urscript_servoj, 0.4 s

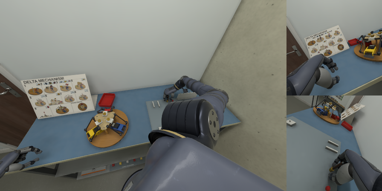R joints 140 119 -146 59 115 -73 -90, 238 -654 25, -7 9 -99, 83 56 0, 12, tips 15 28 124, 16 66 126, 6 43 75, -10 40 66, -21 39 59. L joints 43 39 -50 73 106 -45 -41, 611 144 101, -1 -47 -88, -68 65 -34, 16, tips 15 -31 124, 24 -62 125, 6 -63 126, -10 -40 66, -21 -39 59. Torso joints 803. Base. Head -55 46. Camera 96 -67 666, 40 -57 -72, -82 -57 0
servoj([2.4357, 2.0775, -2.5565, 1.0332, 2.0078, -1.2806, -1.5773]) # right
rq_move(224) # right
set_thumb([0.015, 0.028, 0.124]) # right
set_index([0.016, 0.066, 0.126]) # right
set_middle([0.006, 0.043, 0.075]) # right
set_ring([-0.010, 0.040, 0.066]) # right
set_little([-0.021, 0.039, 0.059]) # right
servoj([0.7590, 0.6768, -0.8785, 1.2808, 1.8438, -0.7793, -0.7078]) # left
rq_move(212) # left
set_thumb([0.015, -0.031, 0.124]) # left
set_index([0.024, -0.062, 0.125]) # left
set_middle([0.006, -0.063, 0.126]) # left
set_ring([-0.010, -0.040, 0.066]) # left
set_little([-0.021, -0.039, 0.059]) # left
set_torso([0.803])
set_base([0.000, 0.000, 0.0000])
set_head([-0.9679, 0.7981])

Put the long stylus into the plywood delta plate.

rq_move(254) # right
set_thumb([0.015, 0.035, 0.124]) # right
set_index([0.017, 0.056, 0.126]) # right
rq_move(211) # left
set_thumb([0.015, -0.031, 0.125]) # left
set_index([0.024, -0.063, 0.125]) # left
set_base([0.000, 0.000, -0.0005])
